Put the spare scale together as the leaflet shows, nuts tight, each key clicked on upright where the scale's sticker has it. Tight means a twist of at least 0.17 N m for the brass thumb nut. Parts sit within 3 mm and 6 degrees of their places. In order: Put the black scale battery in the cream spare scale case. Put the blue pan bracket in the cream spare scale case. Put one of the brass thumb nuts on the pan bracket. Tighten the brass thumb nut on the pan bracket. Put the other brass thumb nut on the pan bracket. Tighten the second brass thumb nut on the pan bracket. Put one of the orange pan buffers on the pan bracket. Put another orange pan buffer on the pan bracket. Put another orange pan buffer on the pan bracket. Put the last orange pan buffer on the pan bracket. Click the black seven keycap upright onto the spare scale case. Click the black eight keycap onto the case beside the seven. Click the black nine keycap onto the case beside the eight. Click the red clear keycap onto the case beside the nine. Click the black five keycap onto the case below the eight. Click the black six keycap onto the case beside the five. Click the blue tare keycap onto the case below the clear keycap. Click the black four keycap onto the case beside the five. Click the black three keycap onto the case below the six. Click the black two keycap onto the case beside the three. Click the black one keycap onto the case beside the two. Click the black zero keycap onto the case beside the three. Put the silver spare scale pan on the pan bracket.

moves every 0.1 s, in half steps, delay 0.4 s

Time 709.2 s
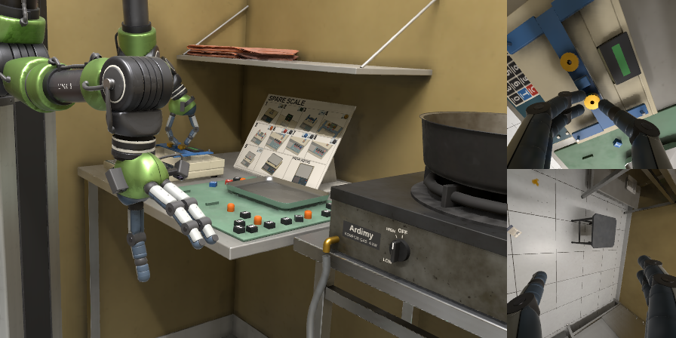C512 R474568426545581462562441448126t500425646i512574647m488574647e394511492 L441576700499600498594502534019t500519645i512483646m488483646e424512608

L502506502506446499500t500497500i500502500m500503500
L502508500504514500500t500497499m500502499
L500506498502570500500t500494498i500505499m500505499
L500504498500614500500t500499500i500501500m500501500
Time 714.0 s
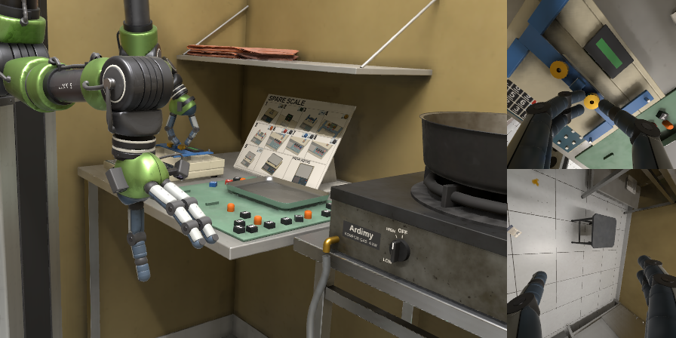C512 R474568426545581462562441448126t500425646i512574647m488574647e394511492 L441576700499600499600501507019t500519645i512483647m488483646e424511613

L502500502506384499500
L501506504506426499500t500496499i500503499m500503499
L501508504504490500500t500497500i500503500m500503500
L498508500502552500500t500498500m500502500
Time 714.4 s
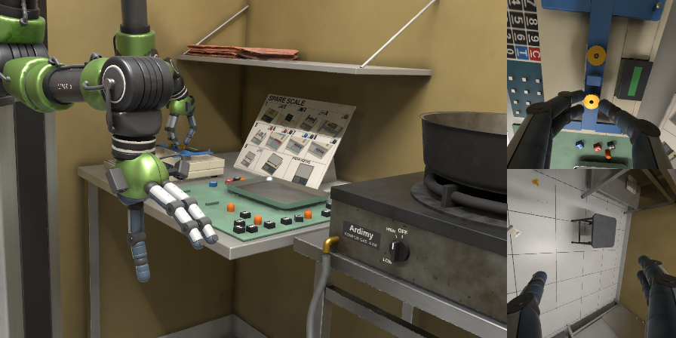C512 R474568426545581462562441448126t500425646i512574647m488574647e394511492 L441576700500600498569502573019t500519645i512483647m488483646e425513603

L498504498500600502500t500495499i500505499m500504499
L498504498500632500500t500492497i500507497m500506498
L500500500500650498500t500493498i500505498m500505499
L500500500500660496500t500497499i500501500m500502500
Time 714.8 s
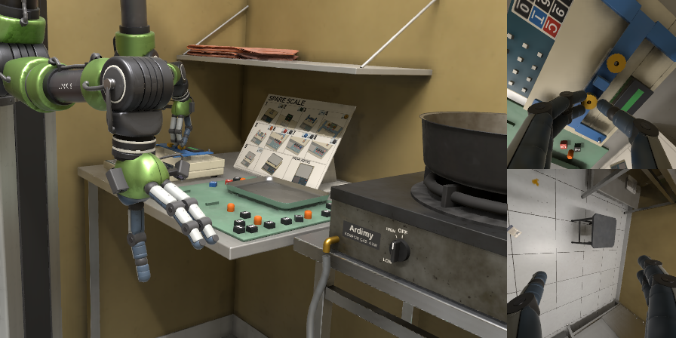C512 R474568426545581462562441448126t500425646i512574647m488574647e394511492 L441576700500600500543500590014t500516645i512485646m488485646e425514599

L500500500500666496500i500501500m500503499
L498500500500666496500t500497499i500502500m500503499
L498498498499652496500
L498494498498608498500t500499500i500499500m500501500
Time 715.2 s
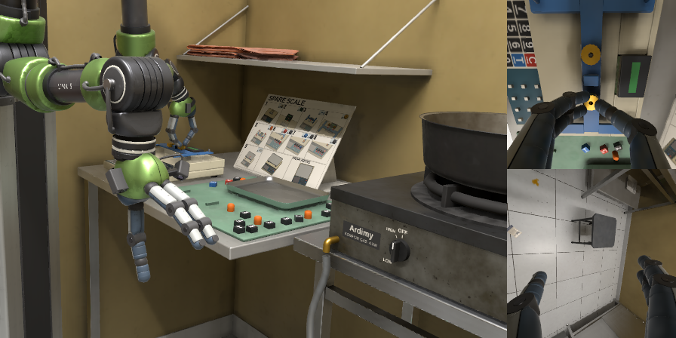C512 R474568426545581462562441448126t500425646i512574647m488574647e394511492 L441577700499600499592501539008t500513644i512489645m488487646e424512607

L500490500498548498500t500503501i500495501m500497501
L500492500498468500500t500506502i500492501m500495501
L500492500500406500500t500506502m500495501
L498494498500364500500i500496501
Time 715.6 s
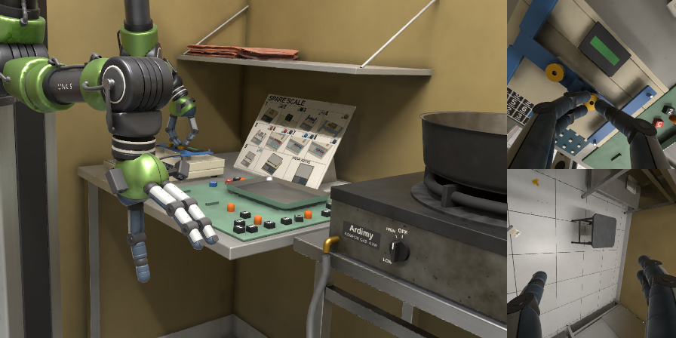C512 R474568426545581462562441448126t500425646i512574647m488574647e394511492 L441577700499600500595501468006t500512643i512490645m488488645e424509618

L498494498500346498500
L498496500502338498500
L500498500502338498500
L500498500504342499500
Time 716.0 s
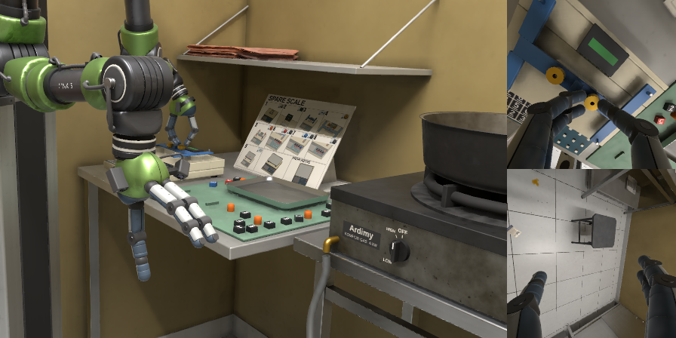C512 R474567426545581462562441448126t500425646i512574647m488574647e394511492 L441576700499600500600501490018t500518646i512483646m488483646e424510616

L502498502504354499500t500497500i500504500m500503500
L502500502506392499500t500496499i500503499m500502499
L502506502506440499500t500497500i500503500m500502500
L500508500504508500500t500497499i500503499m500502499
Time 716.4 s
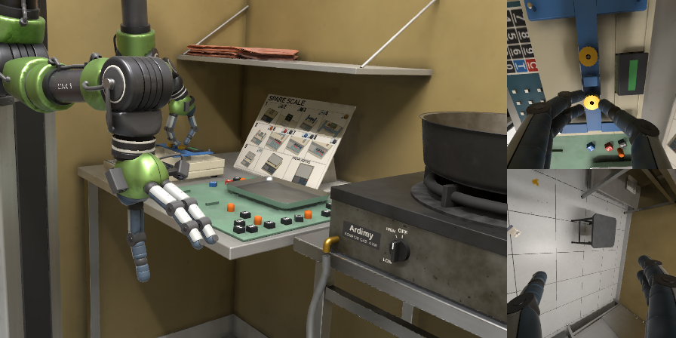C512 R474568426545581462562441448126t500425646i512574647m488574647e394511492 L440576700499600498579502561019t500519646i512482647m488483647e424513605

L500506498502566500500t500494498i500505499m500506499
L500504500500612500500t500490496i500507497m500509497
L500502502500640500500t500501501i500499501m500501501
L500500502500656498500t500504502
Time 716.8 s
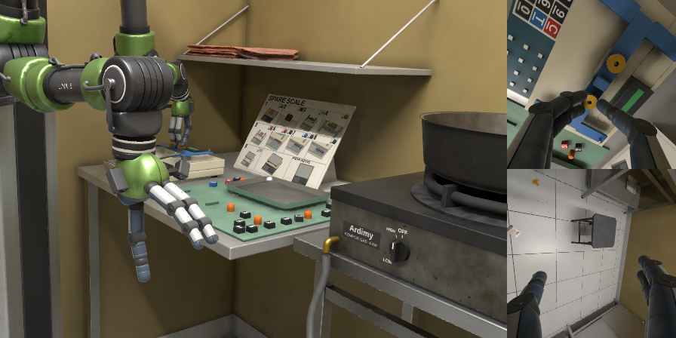C512 R474568426545581462562441448126t500425646i512574647m488574647e394511492 L441577700500600500537500593013t500515645i512486646m488484646e425514598

L500500502500664498500i500497501
L500502502500666496500t500506502m500499501
L502504500499666496500
L502500496499640496500t500509502i500496500m500496500
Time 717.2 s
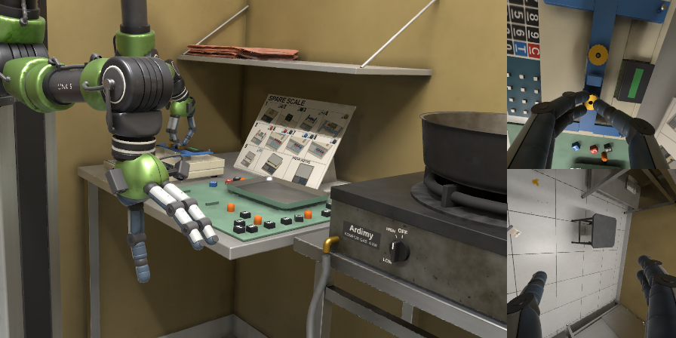C512 R474568425545581462562441448126t500425646i512574647m488574647e394511492 L441577700499600499579501561007t500511644i512488646m488487646e425513602

L503494494498594498500t500510502
L501492492498524498500t500510502
L500492496498448500500i500499500
L498492498498390500500t500498500
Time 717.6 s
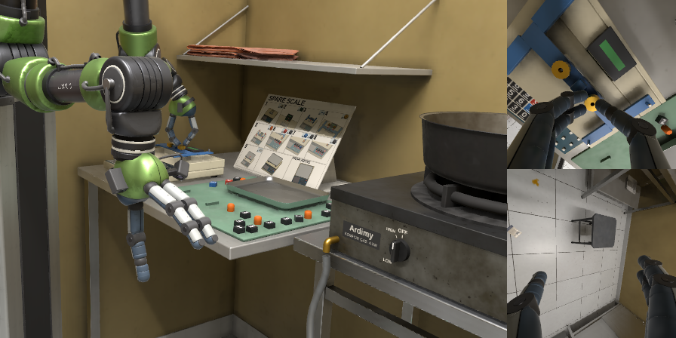C512 R474568426545581462562441448126t500425646i512574647m488574647e394511492 L441576700499600501596501471012t500515645i512485647m488485647e424508619

L499496496500356500500t500495499
L498496498500342498500
L500496498502338498500
L500496500502340498500
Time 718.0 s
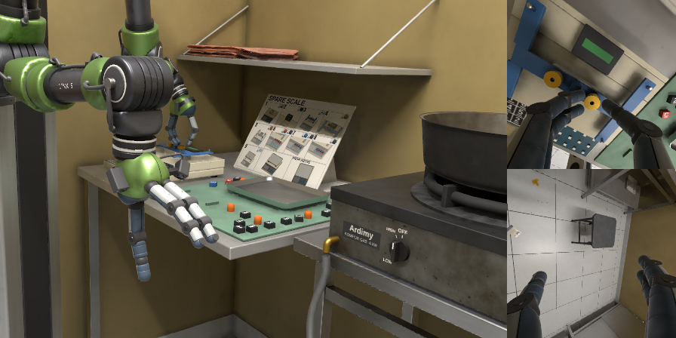C512 R474567426545581462562441448126t500425646i512574647m488574647e394511492 L441576700499600500597501477024t500523647i512483647m488483647e424509618

L502498500504348499500
L502498502506364499500t500498500m500501500
L501504504506406499500t500496499i500503499m500503499
L501508504506456501500t500497500i500503500m500503500
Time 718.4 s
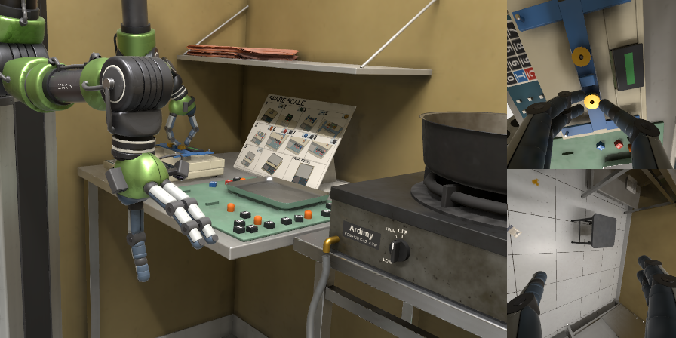C512 R474568426545581462562441448126t500425646i512574647m488574647e394511492 L441576700499600498588502548020t500519646i512483647m488482647e424512608

L500508502502522500500t500496499i500503499m500504499
L500506498500576500500t500499500i500502500m500502500
L500504498500618500500t500497498i500502499m500503499
L500502498500644500500t500495498i500503499m500503499
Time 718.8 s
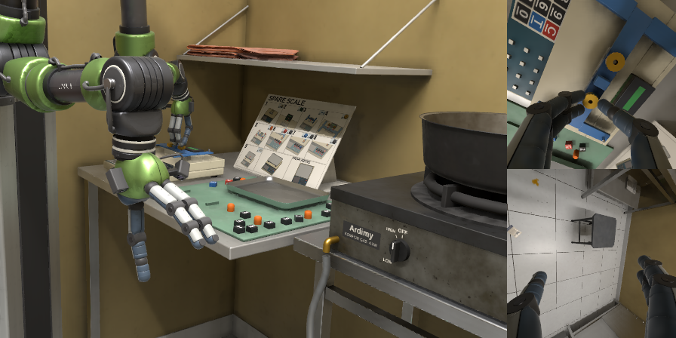C512 R474568426545581462562441448126t500425646i512574647m488574647e394511492 L441576700501600499538500592016t500517645i512484646m488484647e425514598

L500502500502658498500
L500500500500664496500
L498500500500666496500t500495499i500502500
L498500500499666496500m500503499
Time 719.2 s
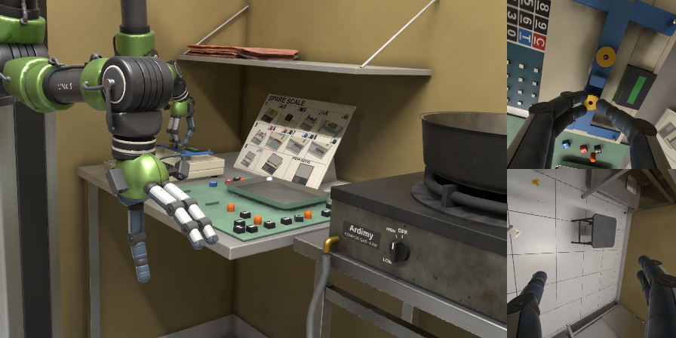C512 R474568426545581462562441448126t500425646i512574647m488574647e394511492 L441577699499600499575501566010t500514644i512487646m488487645e425513602

L498494498499634496500t500496499i500501500m500502500
L498490500499586496500t500501500i500497500m500499500
L500488500t500504501i500494501m500496501
Lt500506501m500495501
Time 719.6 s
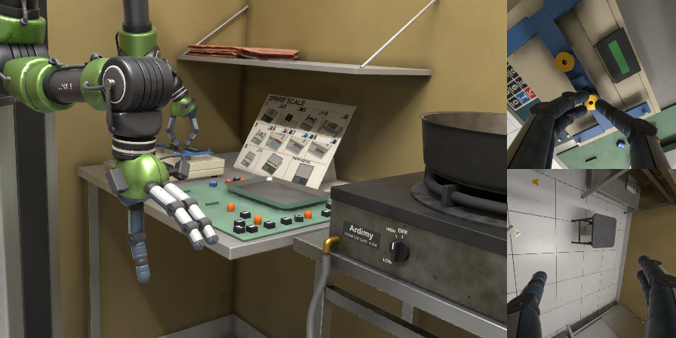C512 R474568426545581462562441448126t500425646i512574647m488574647e394511492 L441577699499600500599501486009t500514644i512489645m488487645e424510616

L500492498t500505501i500496501
hold
hold
hold
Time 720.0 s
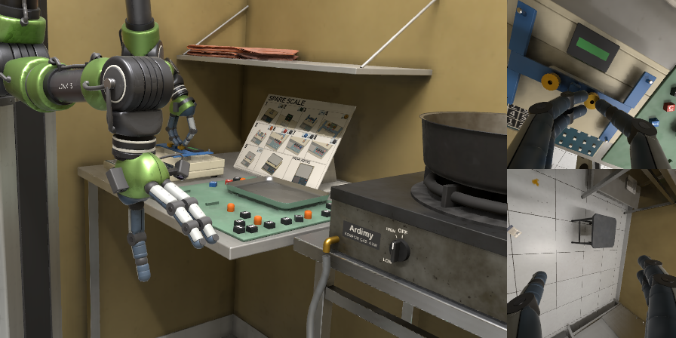C512 R474567426545581462562441448126t500425646i512574647m488574647e394511492 L441576700500600500588500452015t500516645i512485646m488485646e424507622

L500500500500452500500
L500500502500404500500
L498500500500362500500
L498496498500344500500
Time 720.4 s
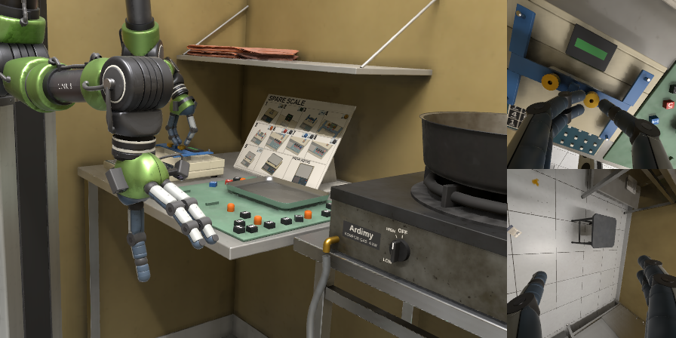C512 R474568426545581462562441448126t500425646i512574647m488574647e394511492 L441575699500600500587500451019t500519645i512483646m488483647e424507622

L498496498500338498500
L500496498502336498500
L500496500504344499500
L502496500504352499500m500501500
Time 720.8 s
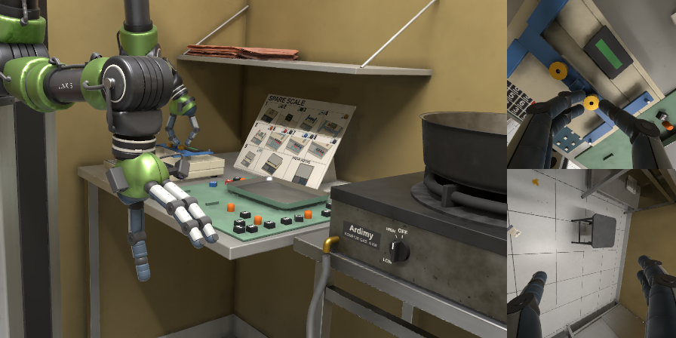C512 R474567426545581462562441448126t500425646i512574647m488574647e394511492 L441576700499600499600501507019t500519645i512483646m488483647e424511613

L500500502506384499500t500499500i500501500
L500506502506426499500t500495499i500503499m500504499
L500510502504490500500t500499500i500501500m500501500
L500508498502552500500t500495499i500504499m500504499
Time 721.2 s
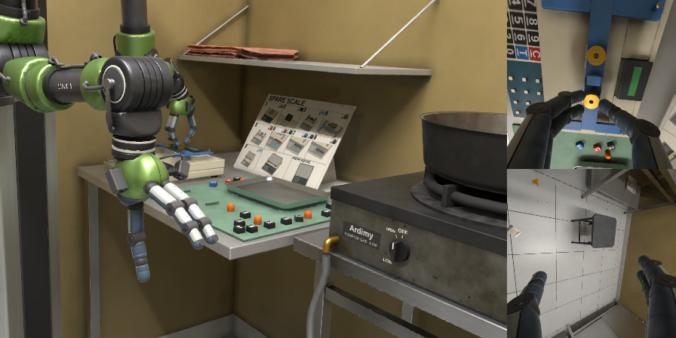C512 R474568426545581462562441448126t500425646i512574647m488574647e394511492 L441576700500600498561502579019t500519645i512483646m488483647e425513601

L500504498500600500500t500493497i500506498m500507498
L500502500500632500500t500491497i500507498m500508498
L500500502500650498500t500495498i500503499m500505499
L502500502500662498500i500503499m500505498
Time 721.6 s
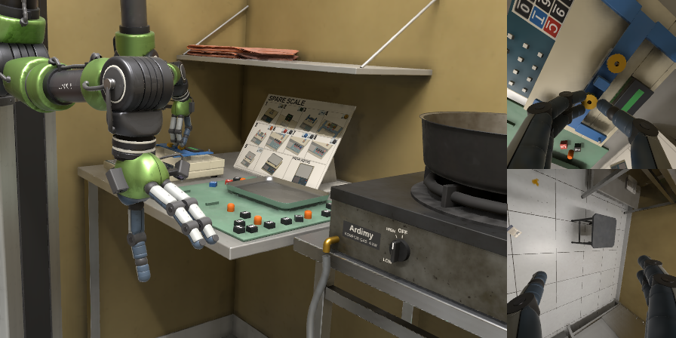C512 R474568426545581462562441448126t500425646i512574647m488574647e394511492 L441577700500600500543500590014t500516645i512485646m488485646e425514598

L500502502500666496500t500496499
L500502500500668496500
L498500500500652496500
L498494500499608496500t500499500i500500499m500502499
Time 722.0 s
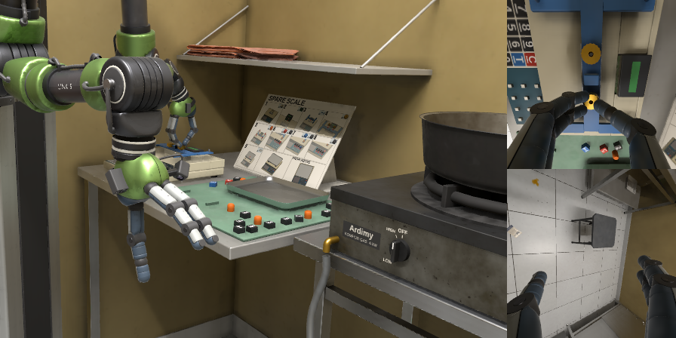C512 R474568425545581462562441448126t500425646i512574647m488574647e394511492 L441577699499600499592501540007t500512643i512488645m488487646e424512607

L500490500498546498500t500504501i500496501m500497500
L500490502498468500500t500506502i500494502m500495501
L500490500500406500500t500507502i500494502
L498494498500364500500t500504501
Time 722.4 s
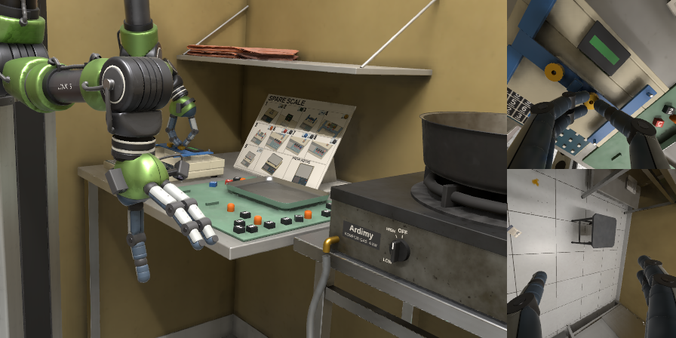C512 R474568426545581462562441448126t500425646i512574647m488574647e394511492 L441577699500600500592501461007t500512643i512489645m488488645e424508620

L500494496500346498500
L500496498502338498500
L500498500502338498500
L500498502504346499500
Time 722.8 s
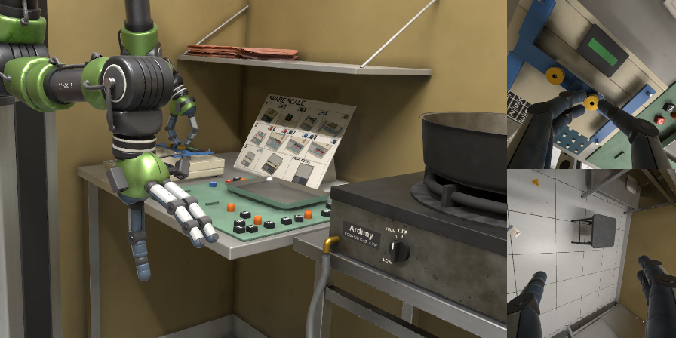C512 R474567426545581462562441448126t500425646i512574647m488574647e394511492 L441576700499600500598501481017t500518645i512484646m488484646e424509619

L500498502504356499500t500498500i500502500m500502500
L501500504506392499500i500501500m500501500
L502506502t500499500
L502506502504504500500t500498500i500501500m500501500
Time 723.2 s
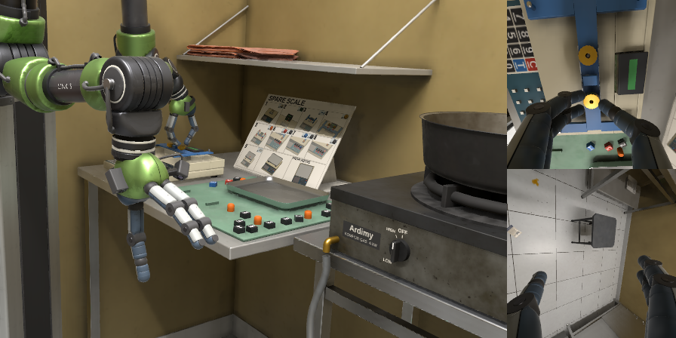C512 R474568426545581462562441448126t500425646i512574647m488574647e394511492 L441576700499600498579502561019t500519645i512483646m488483646e424513605

L500506498502562500500t500494498i500505499m500505499
L500504498500608500500t500491497i500508498m500508498
L498504498500636500500t500491496i500507497m500507497
L498504502500654498500i500505498m500505498
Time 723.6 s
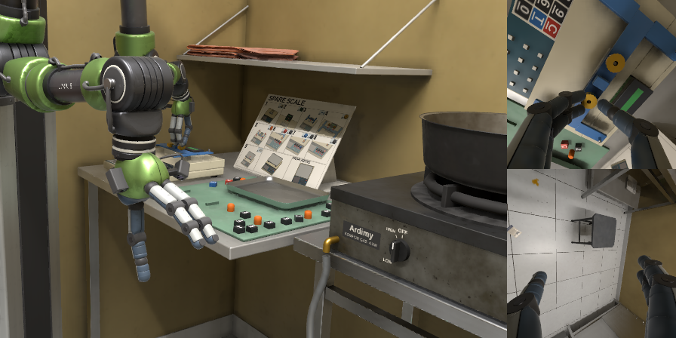C512 R474568426545581462562441448126t500425646i512574647m488574647e394511492 L441576700501600500536500593016t500517645i512484646m488484646e425514598

L498504502500662498500t500496498
L498502500500666496500
L498502500500668496500
L498498500499646496500t500496499i500503499m500504499
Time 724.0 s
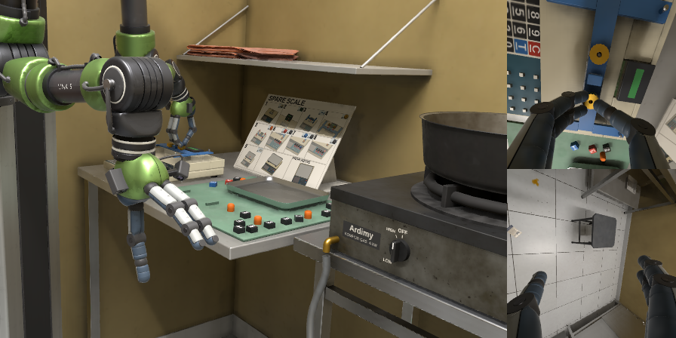C512 R474568425545581462562441448126t500425646i512574647m488574647e394511492 L441577699499600499584501555007t500511643i512488645m488488645e425513604

L498492500499600496500t500500501i500499500m500501500
L498490502498532498500t500504502i500496501m500496501
L500490500500454500500t500506502i500494501m500494501
L500492500500394500500t500506501i500495501
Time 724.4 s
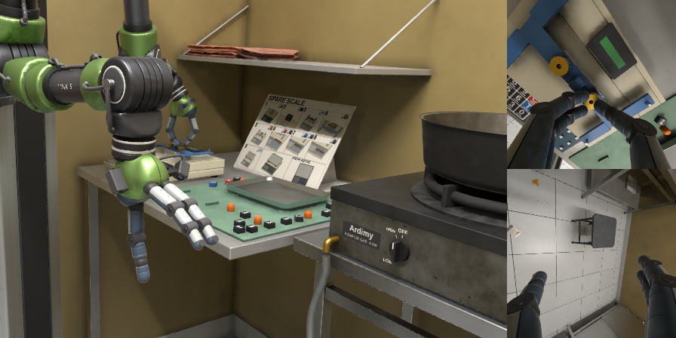C512 R474568425545581462562441448126t500425646i512574647m488574647e394511492 L441577699499600500598501482007t500512643i512488645m488488645e424510615

L500496496500358500500t500504501i500497501m500497501
L500496498500344498500
L500496500502338498500
L500496502502340498500
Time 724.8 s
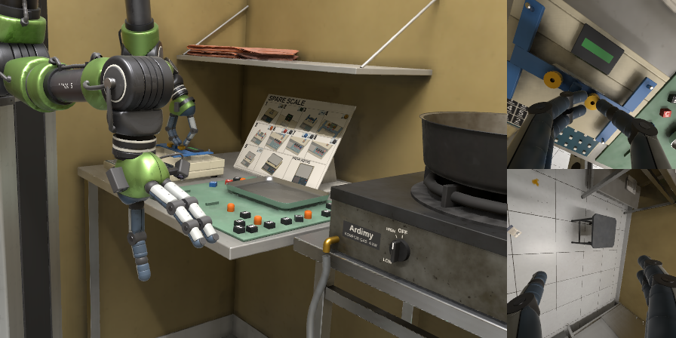C512 R474567426545581462562441448126t500425646i512574647m488574647e394511492 L441576700499600500594500467015t500516645i512485646m488485646e424508621

L500498502504346499500
L500498502504362499500t500496500i500503500m500503500
L502502502506402499500t500497499i500502499m500502499
L502506502506450501500t500497500i500503500m500503500
